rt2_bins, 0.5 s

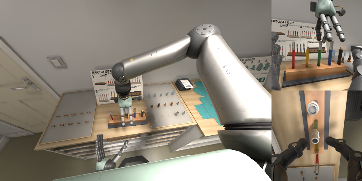R 439 8 175, 1 0 -100, -100 -1 -1, 31, tips 0 -25 145, 23 102 129, 0 23 147, -23 102 130. L 268 95 164, 90 -32 31, -33 -94 0, 126, tips 0 76 145, 23 -74 147, 0 -74 147, -23 -74 147. Base. Head -8 48. Camera 130 -11 699, 66 -9 -74, -14 -99 0

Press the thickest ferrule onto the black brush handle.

0 127 69 143 128 130 128 191 128 128 128 128 128 128 128 128 128 128 128 128 128 128 128 128 128 128 0 128 128 128 128 128 128 128 128 128 128 128 128 128 128 128 128 128
